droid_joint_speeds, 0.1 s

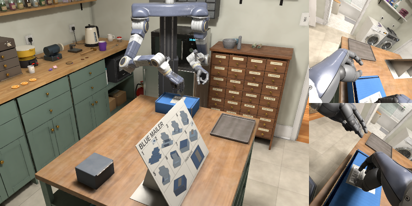R joints 20 46 -59 81 63 -74 -22, 477 29 1001, -16 6 -99, 39 92 -1, 12, tips 15 27 124, 15 66 125, 6 44 74, -10 40 66, -21 39 60. L joints -37 -16 13 120 140 54 -52, 474 161 1050, 80 -42 -42, -41 -90 13, 0, tips 7 -47 122, 21 -74 125, 6 -44 74, -10 -40 66, -21 -39 59. Torso joints 709. Base. Camera 2013 -127 1685, -89 0 -45, 1 100 -2

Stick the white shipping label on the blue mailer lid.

[0.57, -0.10, 0.04, 0.78, -0.33, -0.39, 0.57, 0.87, 0.000, 0.000, 0.000, 0.000, 0.000, 0.000, 0.000, 0.000, 0.000, 0.000, 0.000, 0.000, 0.000, 0.000, 0.000, 0.00, 0.00, 0.01, -0.01, 0.02, -0.01, -0.01, 1.00, 0.000, 0.000, 0.000, 0.000, 0.000, 0.000, 0.000, 0.000, 0.000, 0.000, 0.000, 0.000, 0.000, 0.000, 0.000, 0.001, 0.000, 0.000, 0.00]
